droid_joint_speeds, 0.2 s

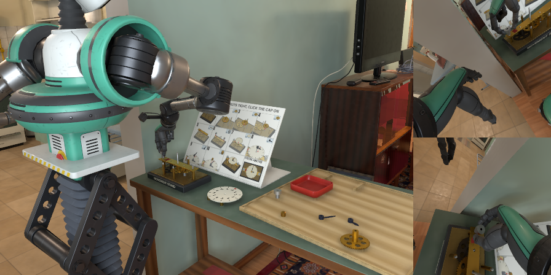R joints 67 3 -97 76 59 -41 15, 413 197 922, 1 0 -100, 40 92 0, 27, tips 20 27 124, 23 67 125, 7 71 126, -10 41 58, -22 41 52. L joints -57 20 37 139 45 -54 -8, 229 382 941, 0 1 -100, -100 0 0, 96, tips 15 12 123, 21 -106 124, 4 -106 125, -13 -107 122, -28 -104 102. Torso joints 396. Base. Camera -470 -890 1390, 69 66 -29, 68 -73 -5

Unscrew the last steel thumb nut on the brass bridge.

[-0.19, -0.06, 0.09, 0.25, -1.25, -0.61, 1.80, 0.60, -0.006, 0.000, 0.003, 0.003, 0.010, 0.000, 0.000, 0.000, 0.000, 0.000, -0.002, 0.020, 0.004, -0.005, 0.015, -0.01, 0.00, 0.01, 0.00, 0.01, 0.01, -0.01, 0.00, 0.000, 0.000, 0.000, 0.000, 0.000, 0.000, 0.000, 0.000, 0.000, 0.000, 0.000, 0.000, 0.000, 0.000, 0.000, 0.000, 0.000, 0.000, 0.00]
